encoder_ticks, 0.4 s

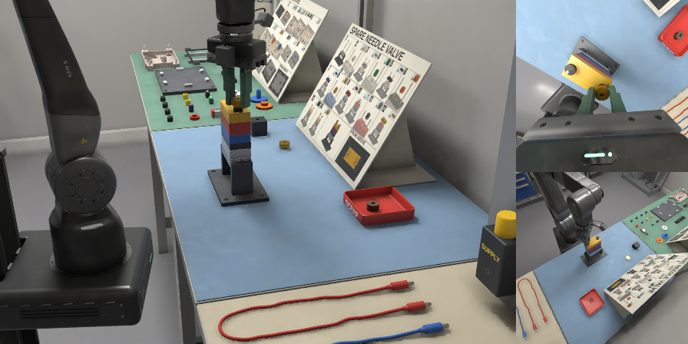R joints -24 1 94 0 85 152, 371 64 207, 0 0 -100, 78 -62 0, 26. Torso joints 380. Base. Camera 363 -1150 598, 3 91 -41, 100 -4 -1
1779,2057,3120,2046,3014,3778,26,380,0,0,2048

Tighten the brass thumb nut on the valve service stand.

1779,2057,3119,2046,3015,3778,41,380,0,0,2048
